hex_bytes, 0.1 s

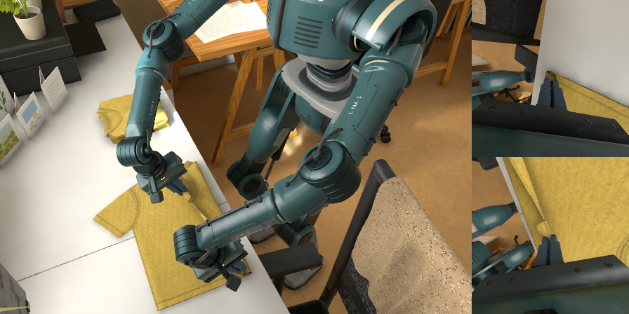R -133 879 662, 41 89 18, -82 45 -36, 3. L 17 898 452, 47 86 21, -78 51 -36, 3. Base. Camera 931, 1 75 66, 100 -1 0

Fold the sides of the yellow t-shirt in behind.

80683A83183E7F6805FE080980E8118337F9802FC6800800800
